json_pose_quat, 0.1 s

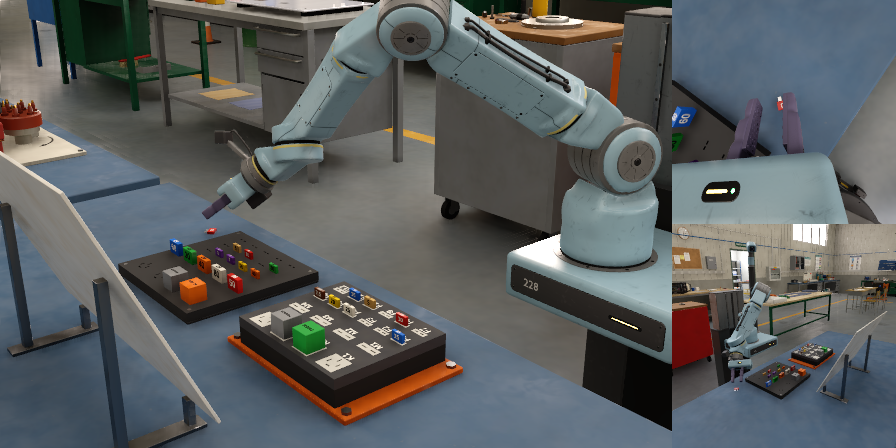R 524 -482 46, 54 -58 -62, -77 -64 -7, 26. Base. Camera 1204 792 537, -56 -75 -35, -80 60 -2
{"arm": {"position": [0.524, -0.482, 0.046], "rotation": [0.158, 0.808, -0.394, 0.409], "gripper": 0.026}, "base": [0.000, 0.000, 0.000]}

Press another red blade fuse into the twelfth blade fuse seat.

{"arm": {"position": [0.523, -0.483, 0.037], "rotation": [0.177, 0.812, -0.353, 0.429]}}
